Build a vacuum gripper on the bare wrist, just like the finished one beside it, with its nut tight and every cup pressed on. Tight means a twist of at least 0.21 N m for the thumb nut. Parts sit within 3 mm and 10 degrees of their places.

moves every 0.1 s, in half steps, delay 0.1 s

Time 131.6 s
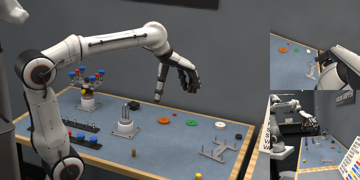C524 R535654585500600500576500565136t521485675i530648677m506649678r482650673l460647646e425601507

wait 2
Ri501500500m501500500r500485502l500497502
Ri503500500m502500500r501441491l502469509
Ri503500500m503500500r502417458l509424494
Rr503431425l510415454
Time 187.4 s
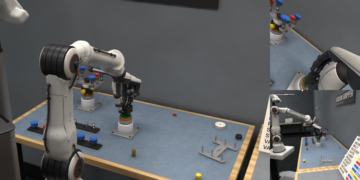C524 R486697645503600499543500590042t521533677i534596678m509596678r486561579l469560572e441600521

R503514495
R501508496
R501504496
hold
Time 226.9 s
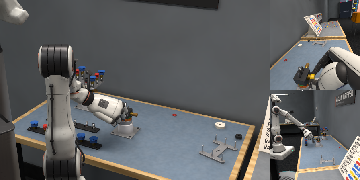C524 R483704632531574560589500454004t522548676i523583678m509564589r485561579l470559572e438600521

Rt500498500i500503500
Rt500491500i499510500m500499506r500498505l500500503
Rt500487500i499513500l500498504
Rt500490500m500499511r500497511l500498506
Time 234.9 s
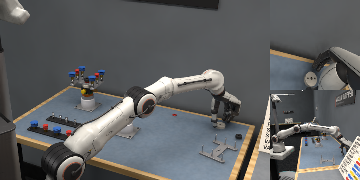C524 R605724657500600500576501565062t522525676i533609678m509608678r486557593l470556584e502656567

R499510496t500498500m500501500r500500501
R497508496i500502500
R500504498
R500500500
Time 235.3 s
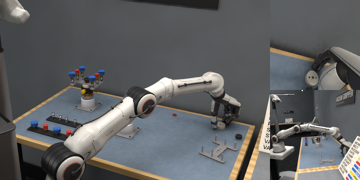C524 R605726657500600500576500565064t521524676i533609678m509609678r486557594l470556585e502656567

hold
R498500498
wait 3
Rt500505500i500495500m500495500
hold
Rt500505500m500495500
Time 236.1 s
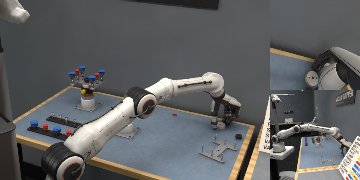C524 R605726657500600500576500564060t521526676i533607678m509606678r486557594l470556585e502656567

Rt500504500i500495500m500495500
Rt500504500i500495500m500495500
Ri500495500m500495500
Rt500504500i500495500m500495500
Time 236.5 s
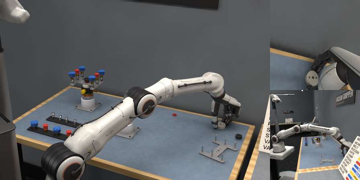C524 R605726657500600500576500564049t522531677i534602678m509600678r486557594l470556585e503656567

Rt500504500i500495500m500495500
Rt500499500i500495500m501500500
Ri500495500m500501500
Rt500503499i500499499m500498499l500500499
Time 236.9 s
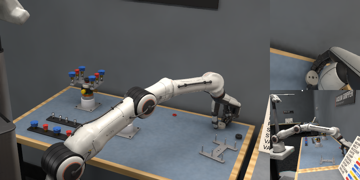C524 R605726657500600500576500564045t522531677i534598678m509598678r486557594l470556585e503656567

Rt500510499i500498499m499495499r500500498l500500497
Rt501514498i499496499m500494498r500500496l501500496
R498498498i499495499r500500496l501501496
R498494498m500494498r500500496l501501496
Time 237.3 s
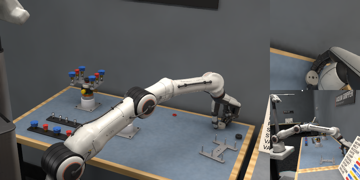C524 R605726657500600500576500564043t521533677i534597678m509597678r486557592l470556582e503656567

R500490498i499494499r500500496l501501497
R500482498r500501496l500501497
R495474495r500501496l500501497
R486466492
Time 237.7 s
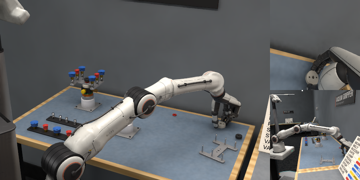C524 R605724657500600500576501564042t522533677i533597678m509597678r486558586l470557577e502655566

R476454490r500501496l500501497
R467442488
R461436487r500501497l500501497
R457436490r500502498
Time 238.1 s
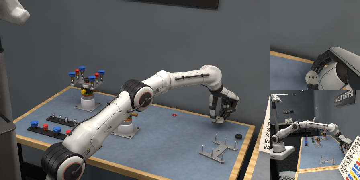C524 R600716656500600500576500564042t522533677i533597678m509597678r486559582l470559574e498646564

R450442493
R435446492
R423454490r499501499
R412462488
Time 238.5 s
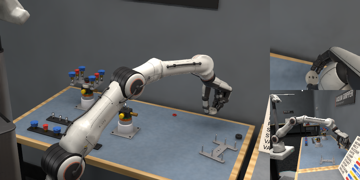C524 R587702654500600501577499564042t522533677i533597678m509597678r486560580l469559572e486628558

R404470489498502502500
R401472492
R397472493498502502500
R397474491
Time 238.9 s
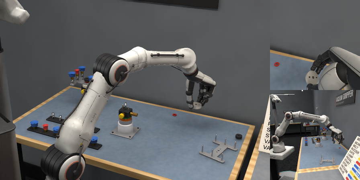C524 R566695652500600501577499563042t522533677i533597678m509597678r485561580l469559572e472615551

R398474487498502500500
R400476486
R404474486
R404472486499502504500
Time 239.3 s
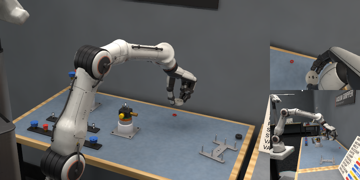C524 R544690650501600501578498562042t522533677i533597678m509597678r485561580l469559572e458606542

R402470488
R400468488
R400470486496502503500
R402470486
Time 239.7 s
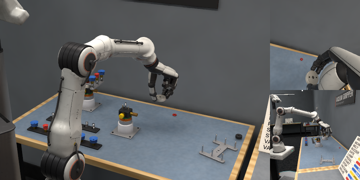C524 R523684647501600501579499561042t522533677i533597678m509597678r485561580l469559572e448602532

R408478489
R419490489498500502500
R433504490
R444510492
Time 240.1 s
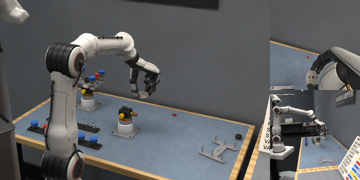C524 R506681645501600501580499560042t522533677i533597678m509597678r485561580l469559572e443601526

R450514493
R452516493
R458512492
R468508492
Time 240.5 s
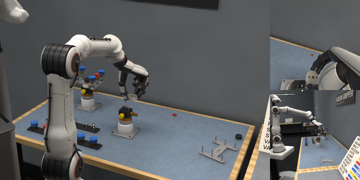C524 R493684644500600501580499560042t522533677i533597678m509596678r485561580l469559572e440600522

R480504493
hold
hold
hold
